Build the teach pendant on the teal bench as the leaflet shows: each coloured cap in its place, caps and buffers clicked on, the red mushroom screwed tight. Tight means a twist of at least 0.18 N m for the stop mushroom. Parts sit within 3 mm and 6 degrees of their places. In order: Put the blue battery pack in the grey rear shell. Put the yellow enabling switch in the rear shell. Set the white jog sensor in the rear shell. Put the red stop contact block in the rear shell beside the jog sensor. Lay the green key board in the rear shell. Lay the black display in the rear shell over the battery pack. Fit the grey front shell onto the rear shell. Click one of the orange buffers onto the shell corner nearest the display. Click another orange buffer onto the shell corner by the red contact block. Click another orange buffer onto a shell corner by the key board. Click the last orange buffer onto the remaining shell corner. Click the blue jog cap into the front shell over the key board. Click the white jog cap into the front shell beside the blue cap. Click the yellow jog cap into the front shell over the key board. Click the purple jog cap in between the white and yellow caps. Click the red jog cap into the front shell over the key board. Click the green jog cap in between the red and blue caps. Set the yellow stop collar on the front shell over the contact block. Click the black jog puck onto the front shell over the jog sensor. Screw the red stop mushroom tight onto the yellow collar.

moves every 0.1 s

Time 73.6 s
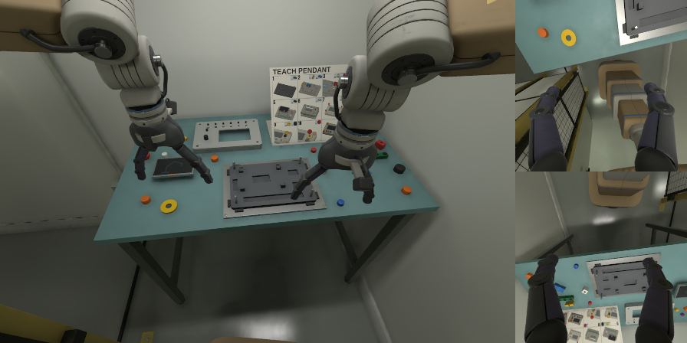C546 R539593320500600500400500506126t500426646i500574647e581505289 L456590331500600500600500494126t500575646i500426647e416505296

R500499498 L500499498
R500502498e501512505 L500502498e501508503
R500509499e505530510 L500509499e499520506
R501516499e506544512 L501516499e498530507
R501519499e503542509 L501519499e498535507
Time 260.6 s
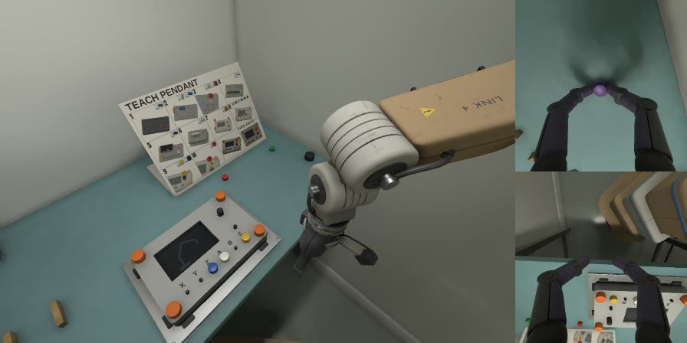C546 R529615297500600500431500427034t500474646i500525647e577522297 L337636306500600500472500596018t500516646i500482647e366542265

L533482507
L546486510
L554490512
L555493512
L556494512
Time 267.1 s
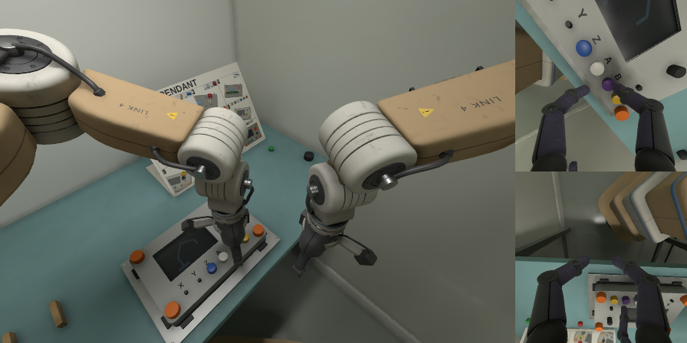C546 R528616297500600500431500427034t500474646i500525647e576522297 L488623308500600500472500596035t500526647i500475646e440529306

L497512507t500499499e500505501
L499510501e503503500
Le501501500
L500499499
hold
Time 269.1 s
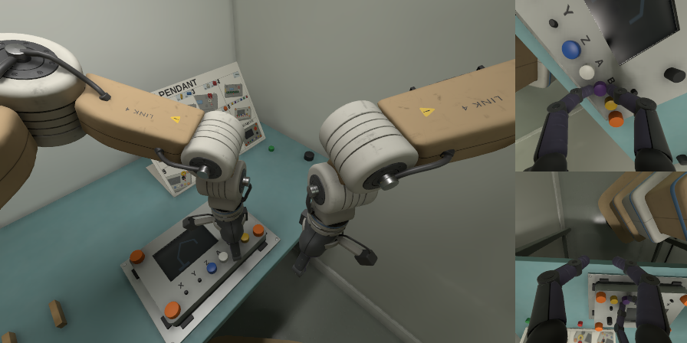C546 R528615297500600500431500427034t500474646i500525647e576522296 L487626310500600500472500596016t500515646i500482646e440530306

hold
R511500504500503500500 Lt500492497i500512496
R524502509500507500500 L500498499t500497499i500504499
R538504515500512500500 Lt500501500i500499500
R546506519500514500500 L500496498t500503500i500497500
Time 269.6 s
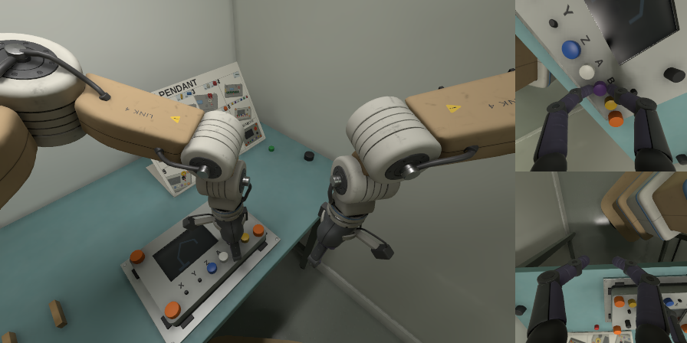C546 R540617302500600500423500436034t500474646i500525647e584523296 L487626310500600500472500596019t500517646i500481647e440530306

R550506521500515500500 L500486498t500505500i500495500
R550506521500515499500 L500476499t500510500i500493500
R550505521500516499500e535503487 L499474499t500508500i500496500
R549505521500516500500e529504487 L499479499t500504500
R549505521500515500500e527506487 L499487500
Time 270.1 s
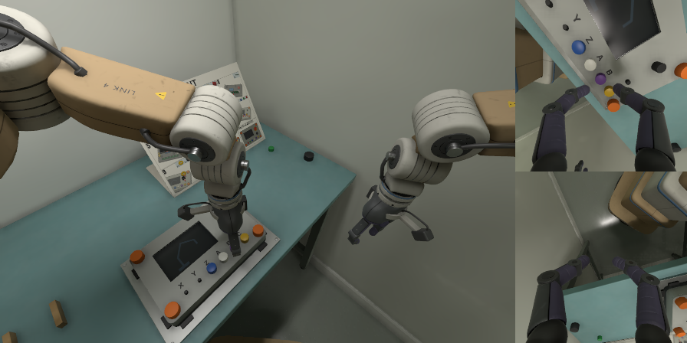C546 R566621314499600499408499461034t500474646i500525647e605526289 L487616310500600500472500596034t500526646i500475647e438524305

R549506521500515499500e521506489
R550506522501515499500 L499498499
R549505521501515499500
R549505520500515499500
R545504519500514499500
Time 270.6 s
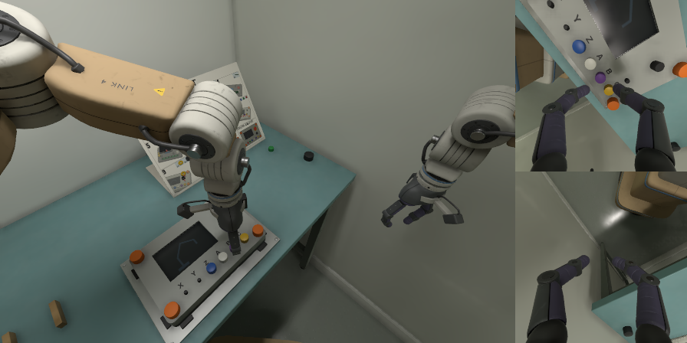C546 R593625326499600498401499487034t500474646i500525647e614530284 L487615310500600500472500596034t500526646i500475647e438523305

R536503516501512499500
R523501510501508499500
R511500504
hold
hold
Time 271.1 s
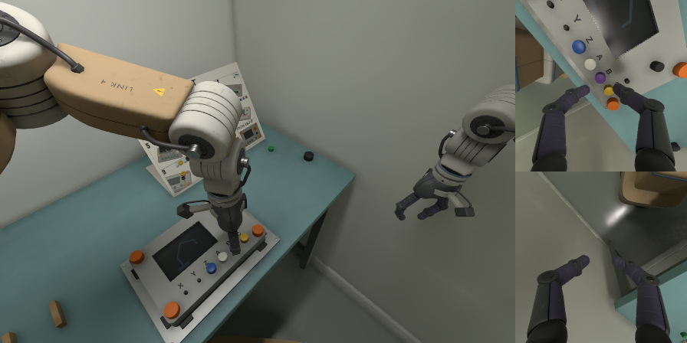C546 R602626330500600498400500497034t500474646i500525647e615532284 L487616310500600500472500596034t500526646i500475647e438523305

hold
R499498499
hold
B500499504
B500499513
B501498522
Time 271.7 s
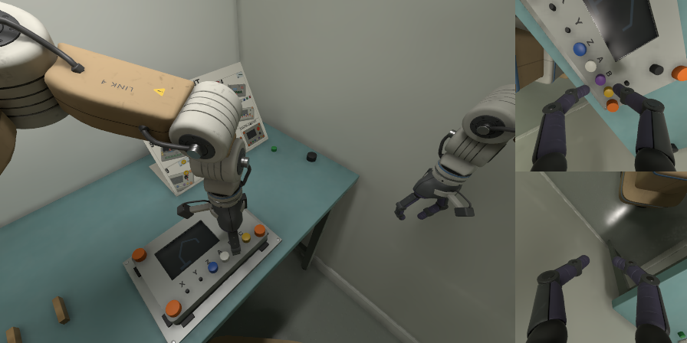C546 R601626330500600499400500497034t500474646i500525647e615532283 L487616310500600500472500596034t500526646i500475647e438523306

L498499499 B502497531
B502496541
B502495549
B502494556
B502494563
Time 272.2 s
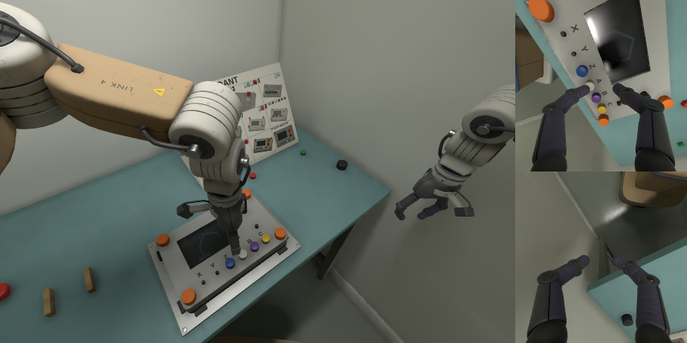C546 R601626330500600499400500497034t500474646i500525647e616532281 L487616310500600500472500596034t500526646i500475647e439523306

B503493568
B503492575
B503492579
B504492581
B504492584
